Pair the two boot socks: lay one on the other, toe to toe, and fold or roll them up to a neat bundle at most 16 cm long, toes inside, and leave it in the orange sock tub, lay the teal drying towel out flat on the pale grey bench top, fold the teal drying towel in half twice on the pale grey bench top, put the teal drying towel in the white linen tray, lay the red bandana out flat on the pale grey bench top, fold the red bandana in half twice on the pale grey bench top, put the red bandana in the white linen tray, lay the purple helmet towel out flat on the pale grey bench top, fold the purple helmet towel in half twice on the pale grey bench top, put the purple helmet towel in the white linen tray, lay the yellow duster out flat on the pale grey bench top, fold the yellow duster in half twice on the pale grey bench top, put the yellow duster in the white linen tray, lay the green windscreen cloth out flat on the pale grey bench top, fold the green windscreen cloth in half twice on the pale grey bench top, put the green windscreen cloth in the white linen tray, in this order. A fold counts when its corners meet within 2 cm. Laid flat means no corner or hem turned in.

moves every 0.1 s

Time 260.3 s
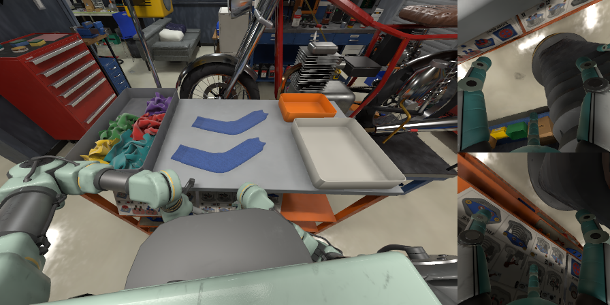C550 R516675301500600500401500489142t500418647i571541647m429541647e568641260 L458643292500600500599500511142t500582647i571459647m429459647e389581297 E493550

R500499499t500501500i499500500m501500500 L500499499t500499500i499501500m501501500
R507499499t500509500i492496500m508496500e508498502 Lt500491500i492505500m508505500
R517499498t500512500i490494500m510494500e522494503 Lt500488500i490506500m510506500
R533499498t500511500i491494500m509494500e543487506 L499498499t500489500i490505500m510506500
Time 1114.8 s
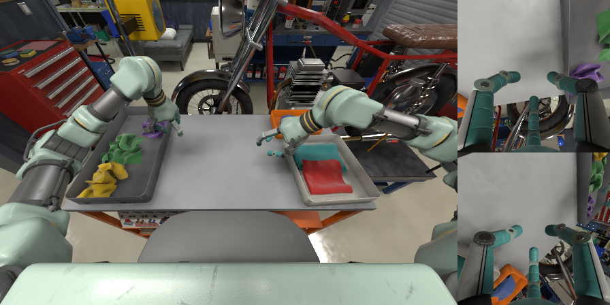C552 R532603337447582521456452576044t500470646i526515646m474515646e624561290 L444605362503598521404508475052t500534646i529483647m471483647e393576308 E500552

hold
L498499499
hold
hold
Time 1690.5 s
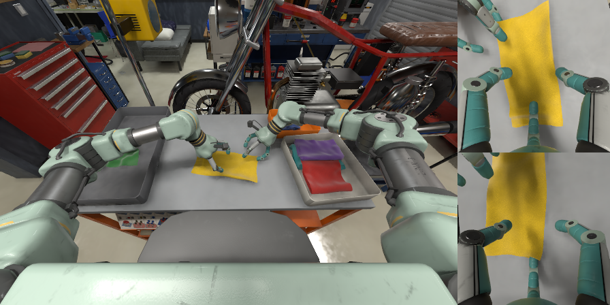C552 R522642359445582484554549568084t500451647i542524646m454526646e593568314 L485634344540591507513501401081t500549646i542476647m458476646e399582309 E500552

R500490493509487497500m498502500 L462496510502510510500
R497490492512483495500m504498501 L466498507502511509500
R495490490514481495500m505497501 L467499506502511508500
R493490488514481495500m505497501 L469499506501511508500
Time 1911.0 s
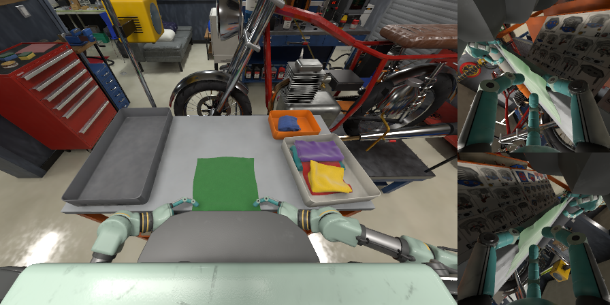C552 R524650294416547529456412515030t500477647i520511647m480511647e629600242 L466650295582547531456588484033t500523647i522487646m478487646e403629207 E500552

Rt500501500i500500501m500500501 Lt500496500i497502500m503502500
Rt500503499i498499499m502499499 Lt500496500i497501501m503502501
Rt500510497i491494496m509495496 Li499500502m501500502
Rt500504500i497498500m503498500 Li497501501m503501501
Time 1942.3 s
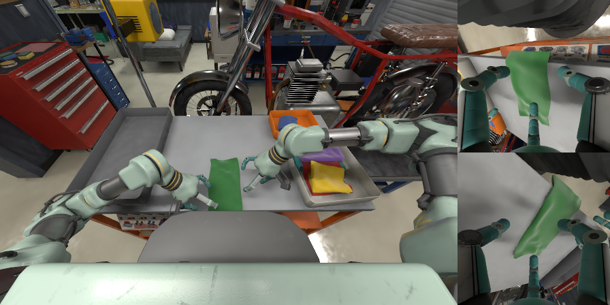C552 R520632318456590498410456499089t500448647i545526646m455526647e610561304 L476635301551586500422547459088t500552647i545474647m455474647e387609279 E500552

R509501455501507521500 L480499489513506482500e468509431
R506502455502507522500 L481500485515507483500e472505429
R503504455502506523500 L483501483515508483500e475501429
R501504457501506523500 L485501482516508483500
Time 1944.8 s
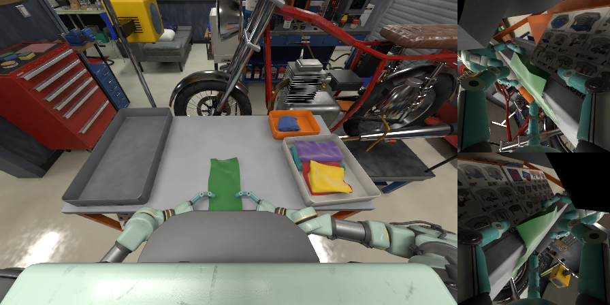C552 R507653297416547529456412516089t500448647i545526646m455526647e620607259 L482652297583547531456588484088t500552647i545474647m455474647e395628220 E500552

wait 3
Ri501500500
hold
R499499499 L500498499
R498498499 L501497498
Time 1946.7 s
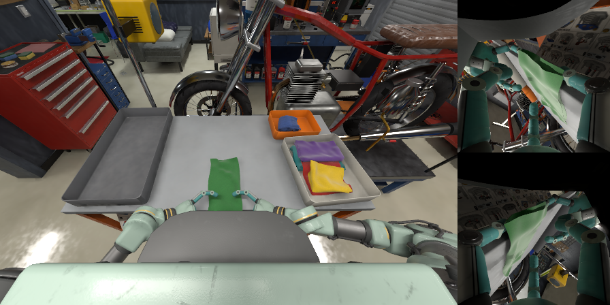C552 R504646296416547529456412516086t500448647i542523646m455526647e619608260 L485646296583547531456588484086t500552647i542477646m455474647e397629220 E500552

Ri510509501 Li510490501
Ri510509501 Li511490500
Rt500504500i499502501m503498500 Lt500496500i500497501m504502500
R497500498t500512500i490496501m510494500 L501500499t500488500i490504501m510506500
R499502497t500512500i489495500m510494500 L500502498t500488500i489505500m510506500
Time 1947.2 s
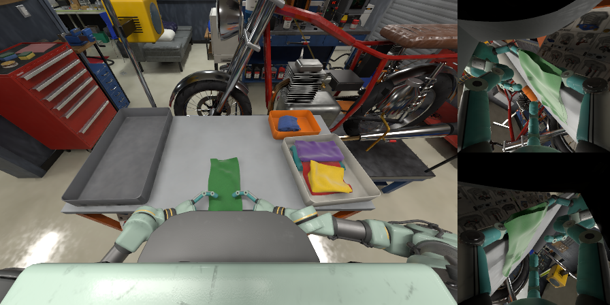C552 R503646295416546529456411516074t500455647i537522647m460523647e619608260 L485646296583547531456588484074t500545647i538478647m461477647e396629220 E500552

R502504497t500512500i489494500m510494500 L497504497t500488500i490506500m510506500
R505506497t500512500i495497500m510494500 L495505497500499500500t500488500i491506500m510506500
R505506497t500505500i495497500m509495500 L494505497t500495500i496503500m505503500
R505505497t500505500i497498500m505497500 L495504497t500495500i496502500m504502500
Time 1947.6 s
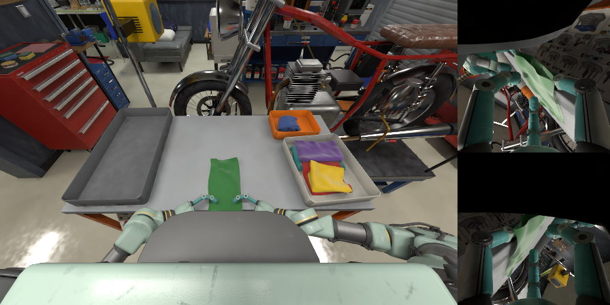C552 R505648295416547529456412516052t500466647i529517647m471517647e620608259 L484648295583547531456588484052t500534647i529484647m470483647e396629219 E500552

R503503497i497498499m502499499 L496503498i497501499m502501499
Rt500507498i492495497m507496497 Lt500493498i492505497m508504498
Rt500503499i496498499m504498499 L499500499t500498499i497502499m503502499
Rt500507498i491495497m510494497 Lt500493498i492505498m508505498
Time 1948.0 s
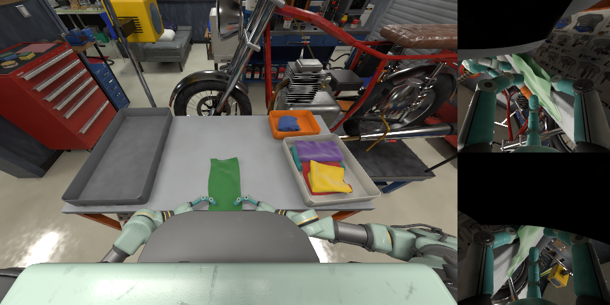C552 R505649294417547529456412516040t500471645i523514645m476514645e620608258 L483649295583547532456588484041t500529646i523487645m475485645e395628218 E500552

Rt500498501i503502501m498501501 Lt500502501i504498502m498499501
Ri504502502m496502502
R500499499t500500501i501501502m499501502 Lt500500502i500500502m500500502
R503501499t500510501i493496501m507496501 L498500498t500490501m509505501
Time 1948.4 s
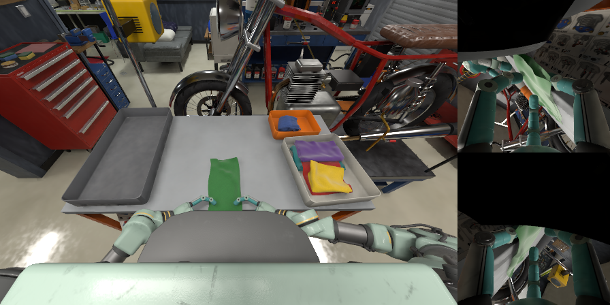C552 R505649294417547529456412516041t500471646i524514647m475514647e620608258 L483649295583547532456588484041t500529647i524486647m475486647e395628218 E500552

R505503498t500503500i496497499m504497499 L496502498t500496500i498501499m502501500
R505503498t500501500i499499500m501499500 L496503497t500494498i491505497m508504497
R503502498t500502500i498499500m502499500 L497502498t500496500i495503500m504502500
Rt500508498i493496498m507496498 Li497502501m503502501
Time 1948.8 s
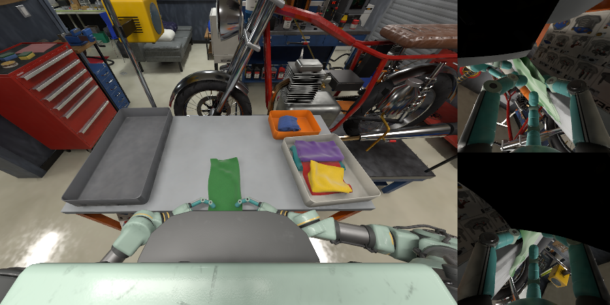C552 R507650294417547529456412516031t500477647i520512646m480512646e621607257 L482650295583547532456588484025t500521646i518490646m482489646e395628217 E500552

Rt500502500i499499500m502499500 Li498501501m502501501
Rt500502499i497498499m503499499 Lt500495498i494503498m506503498
Rt500506498i492496497m508496497 Lt500500499i499501500m501501500
Rt500501500i499500500m501500500 Lt500501500
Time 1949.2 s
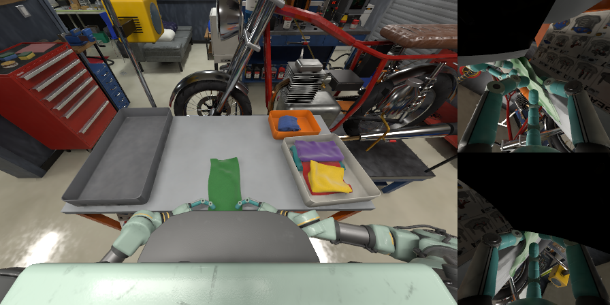C552 R507650294417547529456412516017t500483645i514508644m486508644e621607257 L482650295583547532456588484019t500518646i515491646m485491646e394627217 E500552

Rt500505498i494497497m506496497 Lt500502501i502499501m498499501
Rt500509497i489494495m511494495
Rt500498501i503502502m497502502
Rt500499501i500500501m500500501
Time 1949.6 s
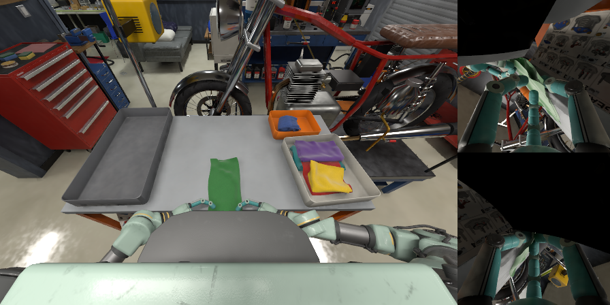C552 R507650294417547529456412516009t500486644i510506643m490506643e621607257 L482650295583547532456588484022t500519647i516491646m484491647e394627217 E500552

Rt500493504i509505505m491505505
Rt500497502
Ri505502502m495502502
Rt500499500
hold
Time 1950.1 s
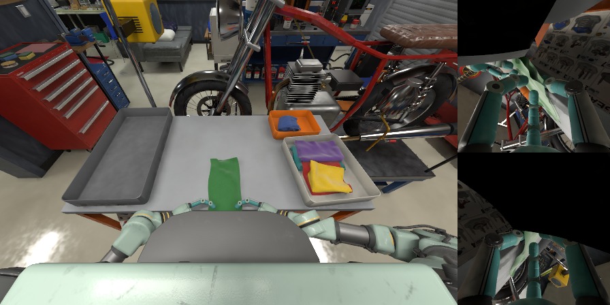C552 R507650294417547529456412516022t500481647i517509647m483509647e621607257 L482650295583547532456588484022t500519647i516491646m484491647e394627217 E500552

Rt500503500i497499500m503499500 Lt500497500i498501500m502501500
R501500499t500505500i495498500m505498500 L498500499t500495500i496502500m504502500
R504501499t500505500 L496500499t500495500
Rt500505500i495497500m505497500 L496501499t500495500i496502500m504503500
R503501499t500505500i495497500m505497500 L497500499t500495500i496502500m504503500
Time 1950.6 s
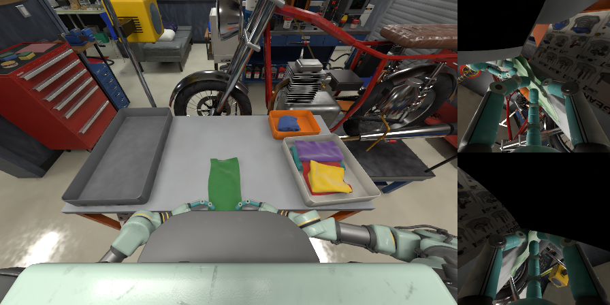C552 R508651294417547529456412516012t500486647i512507647m488507647e621607257 L481650295583547531456588484013t500514647i513493647m487493647e394627217 E500552

Rt500505500i495497500m505497500 Lt500495500i496502500m505503500
Rt500505500i495497500m505497500 Lt500495500i495502500m505503500
Rt500506500i495497500m505497500 Lt500495500i495503500m505503500
Rt500507499i494496499m506496499 Lt500494499m506504499
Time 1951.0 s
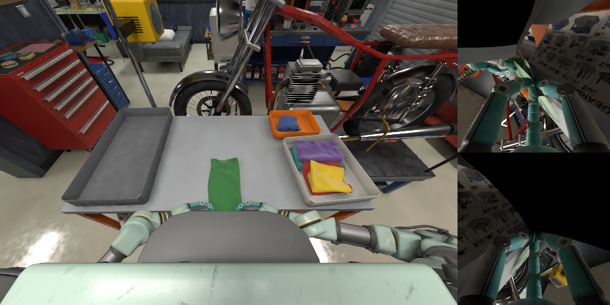C552 R508651294417547529456412516004t500490648i508506648m492506648e622607256 L481651295583547532456588484005t500510648i509494647m491494648e393627217 E500552

Rt500503498i493495498m507495498 Lt500492499i495504499m506505499
Rt500506497i495496497m505496497 Lt500497498i494504499m507506498
Rt500511494i489492493m510492493 Li494505499m503504498
Rt500517492i484489489m515489489 Li493506498
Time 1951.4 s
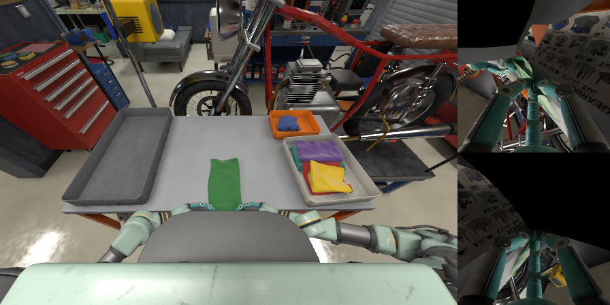C552 R508651294417547529456412516002t500490648i507506648m495505648e622607256 L481651295583547532456588484002t500511649i506495649m493495649e393627217 E500552

Rt500520490i480487486m518487486 Lt500490496i493505495m509506495
Rt500519490m517487487 Lt500484494i488508491m515510491
Lt500480490i482511486m520513486
Lt500481490i482513486m520514486
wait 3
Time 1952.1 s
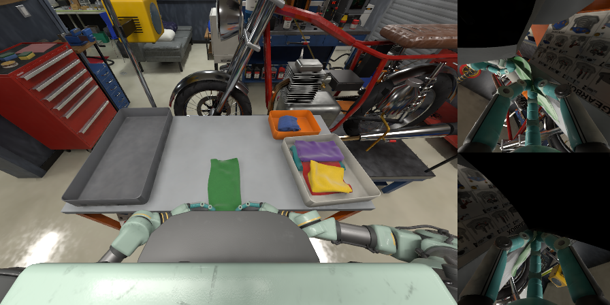C552 R508651294417547529456412516000t500491648i506506648m497506647e622607256 L481651295583547532456588484000t500509649i504494648m495494649e394627217 E500552

hold
R500497500497499501500 L499497500497501499500
R500495501493499501500 L499494501493501498500
R500491503487498502500 L499491503487502497500
R500489505483498503500 L499488504483502496500e487496532
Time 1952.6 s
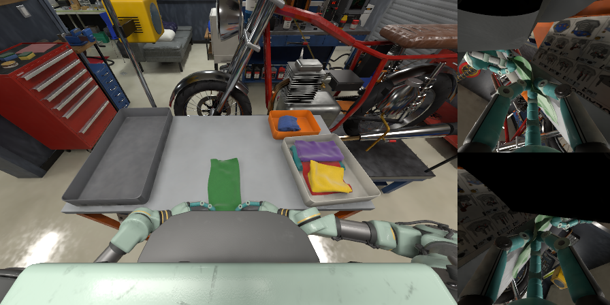C552 R508650294416547525457412521000t500491648i506506648m497506647e622604260 L481649295584547528457588479000t500509649i504494648m495494649e392626221 E500552

R500487506480497504500 L499487505480503496500e486495537
R500486507479497504500 L499486505479503496500
R500486506479496504500 L499486506479503496500
R499486506479497504500 L499487506479503496500
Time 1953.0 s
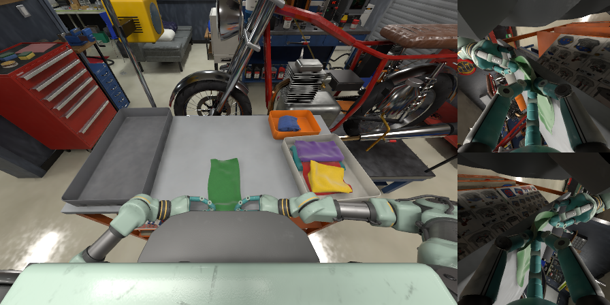C552 R508646296413547512460417539000t500491648i506506648m498506647e623594274 L481646296586548514460583460000t500509649i504494648m495494648e387624232 E500552

R499487507479499504500 L499487507480501495500
R500487508479502504500 L499487507480498494500
R501487510480504505500 L499486508480496493500
R501486510480505505500 L499486509480495493500
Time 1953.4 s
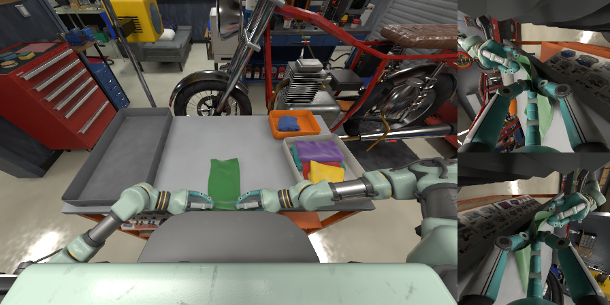C552 R508642298410544501465426558000t500491648i506506648m498506647e619578291 L481642298589545504465574442000t500509649i504494648m495494648e384622241 E500552

R501486511480506505500e476458539 L499486510480495493500
R501486510480506505500e481469527 L499486511481495493500
R501487510480505506500e485478519 L500487512481494493500
R501487511480505506500e487483515 L500487512481494493500
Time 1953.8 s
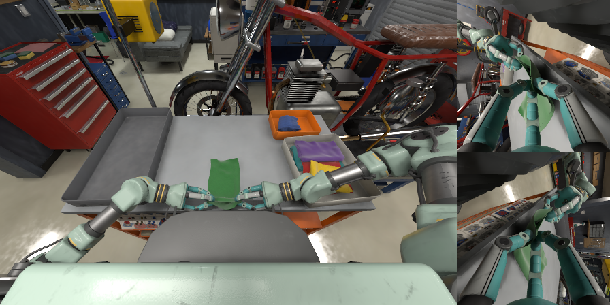C552 R508638302408538499474440575000t500491648i506506648m498506647e613566301 L480637302592539500474561425000t500509649i504494648m495494648e383620246 E500552

R500488511480505506500e488488512 L500489512480494493500
R500489512480506506500e491492509 L499490512480494493500
R499491512481506506500e495497505 L499491513481493494500
R499492513481508505500e498502501 L499492513481492494500
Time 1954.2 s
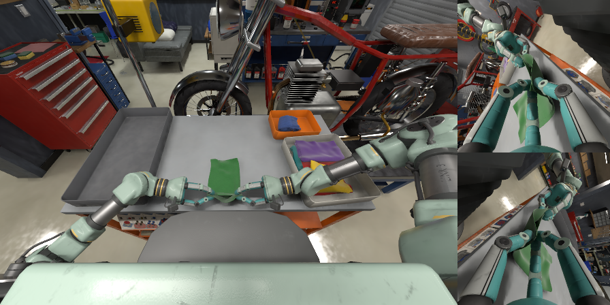C552 R508634306405531496482457588000t500491648i506506648m498506647e610562305 L480634306595531499484544412000t500509649i504494648m495494648e383619250 E500552

R499492513481509505500e502505497 L500492513482491495500
R500492514482510504500e504506495 L500493514482490495500
R500493514482510504500e505507494 L500494515482490496500
R500494515482510504500e505508494 L499494516482490496500
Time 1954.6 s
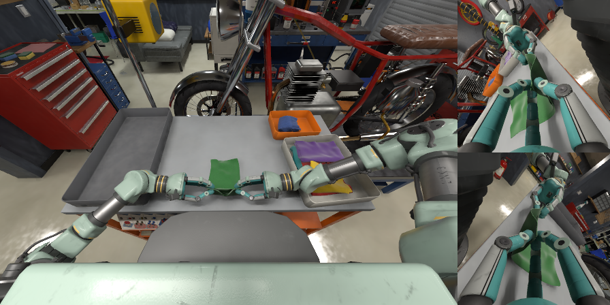C552 R508632311403526500494475597000t500491648i507506648m498506646e611565303 L480633311596526503496525403000t500509649i504494648m496494648e383619251 E500552

R500494516482511504500e505508494 L499494517482490496500
R500494517482511504500e505508494 L499494517482489495500m519514486
R500495518482511504500e504509495 L499495517482489495500
R500495517482510504500e503508496 L500495517482489495500
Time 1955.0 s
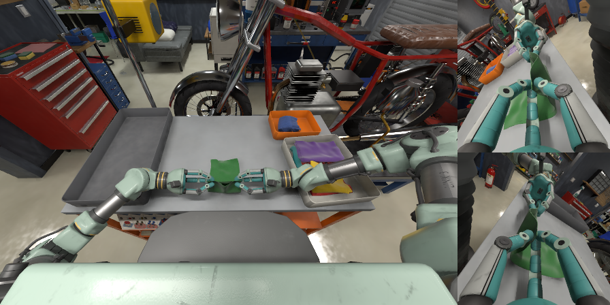C552 R507631316403522507506496600000t500491648i507506648m498506646e613567301 L480631317597523509508505400000t500509649i504494648m496494648e383619253 E500552

R500497515485509503500e502508496 L500496514485491496500
R500497512488507502500e502506497 L500497512488493497500
hold
hold
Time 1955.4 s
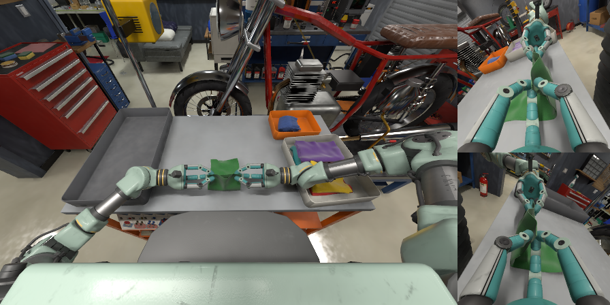C552 R507629321403521512514510598000t500491648i507506648m498506646e614569300 L480630321597521514516490402000t500509649i504494648m496494648e383618255 E500552

hold
hold
hold
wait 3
R500499502497502500500 L500499502497498500500
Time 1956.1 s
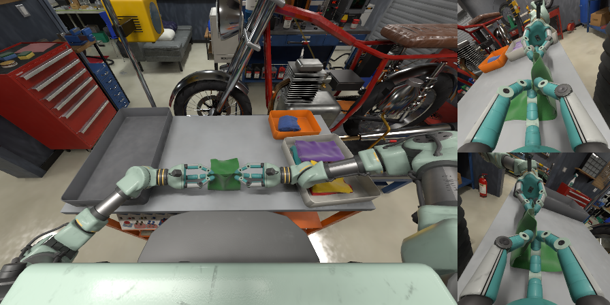C552 R507629321403521512515512598000t500491648i507506648m498506646e614569299 L480630322597521515517489402000t500509649i504494648m496494648e383618255 E500552

R499500506493505500500e501504498 L499499505494495501500
R499501511489508500500e503508495 L499500510489492501500
R499502513486511499500 L500501513486489501500
R500502515484512499500 L500502515484488500500
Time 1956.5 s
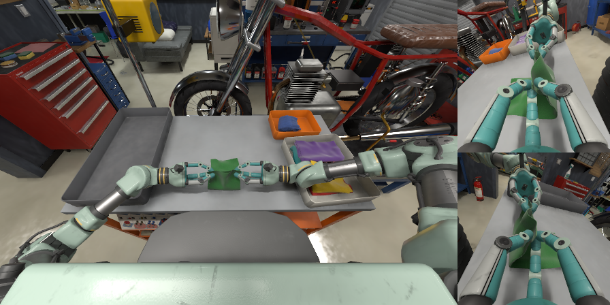C552 R507630325404523518524524594000t500491648i507506648m498506646e615571298 L480631325595524520526477406000t500509649i504494648m496494648e382617256 E500552

R499503515483513499500 L500502515484487500500
R499504516483513499500 L500503515483487500500e499496509
R499505515483514498500 L500504515483487501500
R499505515484513498500e501511495 L500504516483487501500
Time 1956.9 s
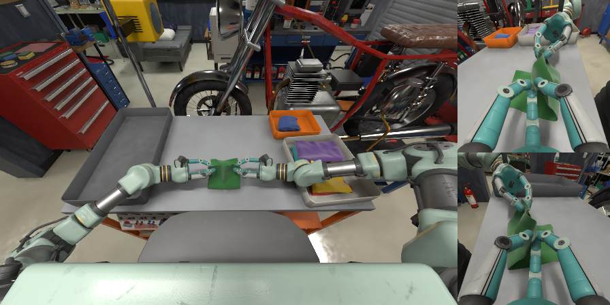C552 R507632330408528526535539585000t500491648i507506648m498506646e615574296 L480632330592528528537462415000t500509649i505494648m496494648e381615259 E500552

R499505513484513498500e500512495 L500504515484488502500
R499505512485512497500e496502504 L500504514485489503500
R498505510485511496500 L499505512485490504500
R498506510485510495500 L499506512485490505500
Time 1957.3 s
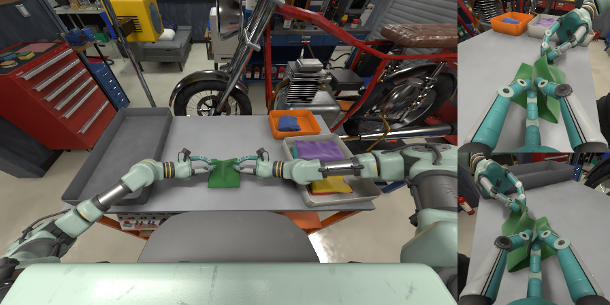C552 R506634336413537533549552570000t500491648i507506649m498506646e614575297 L479634336586538534550448430000t500509649i505494648m496494648e381613263 E500552

R498507511485511495500 L498507513485490505500
R499509513484512494500 L499509514485490505500
R499511513484513494500 L499511515484490506500
R500512514484512493500 L499512516484490506500
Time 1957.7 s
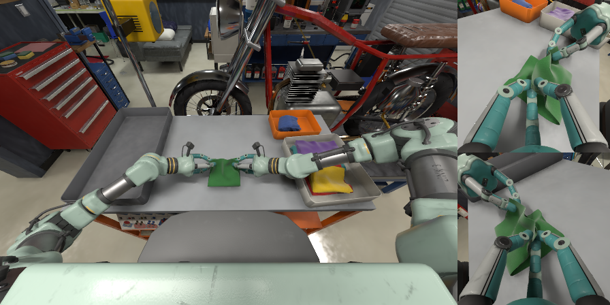C552 R506637340420548536560560553000t500491648i507506649m498506646e607565306 L479638340580549535560441446000t500509649i505494648m496494648e382612268 E500552

R499514515484512493500 L500513517483491507500
R499513514485510493500 L500513516485493507500
R499511512488508494500 L500511514488495506500
R499507508492506496500 L500508509492497504500
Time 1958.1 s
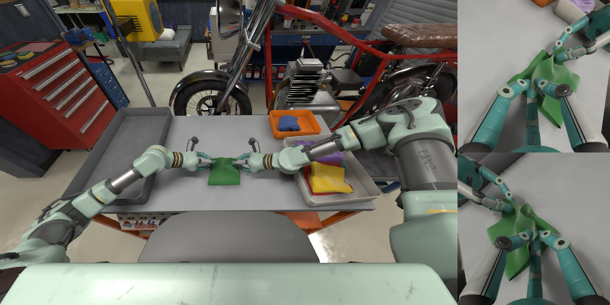C552 R506642345428559536569563536000t500490648i507506649m498506646e598558313 L479643345574560532568438461000t500509649i505494648m496494648e386611275 E500552

L499504504
R500500500
hold
hold
